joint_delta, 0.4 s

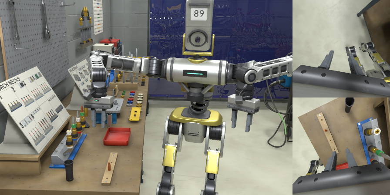R joints 112 60 -112 92 -82 81 23, 489 -340 166, 11 1 -99, 13 -99 0, 29. L joints 127 54 -121 119 -72 80 30, 375 223 183, 0 0 -100, -46 -89 0, 47. Torso joints 377. Base. Camera 1493 156 618, -92 -27 -29, -28 96 1

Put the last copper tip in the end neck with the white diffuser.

R400321498326533458499500 L500500500500500499500500 B500500500
